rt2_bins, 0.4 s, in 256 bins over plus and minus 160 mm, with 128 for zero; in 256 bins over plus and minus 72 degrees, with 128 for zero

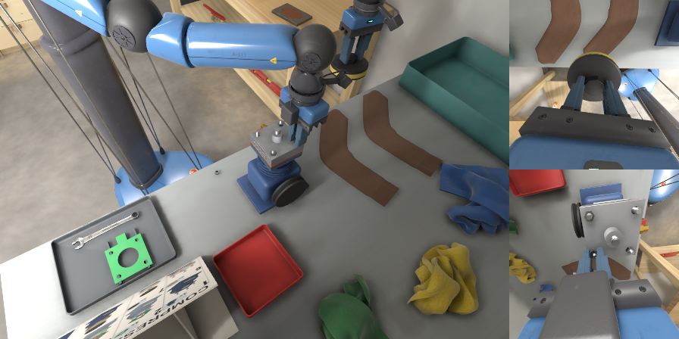R 684 -23 1080, 0 0 -100, -92 39 0, 12. L 689 298 1107, 0 0 -100, -60 -80 0, 36. Base. Camera 827 -452 1589, -29 49 -82, 86 51 0

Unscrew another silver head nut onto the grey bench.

0 128 128 128 128 128 214 254 128 128 128 128 128 128 255 128 128 128
